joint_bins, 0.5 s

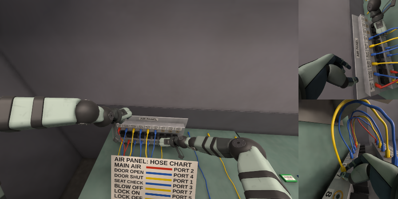R joints 89 22 40 78 -11 -10 -124, 562 -38 895, 45 15 -88, -9 99 12, 1, tips 15 30 104, 13 50 105, 6 38 53, -9 36 47. L joints 154 37 41 128 43 12 -55, 496 180 1200, 35 32 -88, -77 63 -8, 17, tips 12 -19 105, 13 -60 105, 5 -36 62, -8 -34 55. Torso joints 846. Base. Camera 139 10 1597, 81 9 -58, 11 -99 0

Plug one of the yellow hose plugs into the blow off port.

127 127 128 122 128 124 129 0 127 129 128 128 128 127 128 128 128 128 128 128 127 128 128 127 128 128 128 55 128 128 128 128 128 128 128 128 128 128 128 128 128 128 128 128
